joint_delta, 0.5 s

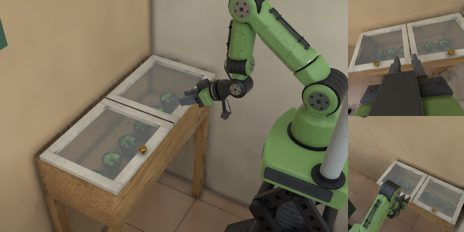R joints 6 49 3 143 -6 -69 -10, 456 -4 970, 84 0 -54, 1 -100 1, 34. Torso joints 289. Camera -37 1013 1838, 36 -68 -64, -88 -48 2

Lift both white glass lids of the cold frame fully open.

R654787752401940248671500
